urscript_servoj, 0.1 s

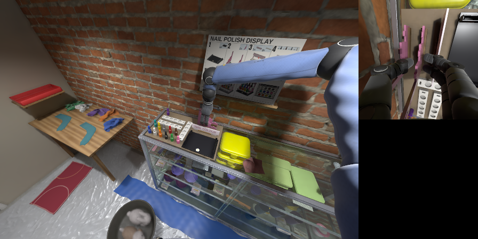R joints 106 34 -115 103 -73 -3 2, 818 -202 1189, 18 -9 -98, -89 40 -21, 22, tips 0 -23 176, 15 22 178, -15 22 178. Torso joints 946. Base. Head 0 40. Camera 144 -5 1771, 76 0 -65, 0 -100 0
servoj([1.8512, 0.5881, -2.0066, 1.7972, -1.2675, -0.0473, 0.0376])
rq_move(218)
set_thumb([0.000, -0.023, 0.176])
set_index([0.015, 0.022, 0.178])
set_middle([-0.015, 0.022, 0.178])
set_torso([0.946])
set_base([0.000, 0.000, 0.0000])
set_head([-0.0005, 0.7012])

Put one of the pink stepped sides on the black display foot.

servoj([1.8383, 0.5510, -2.0030, 1.7661, -1.2593, -0.0456, 0.0452])
set_head([0.0016, 0.7007])
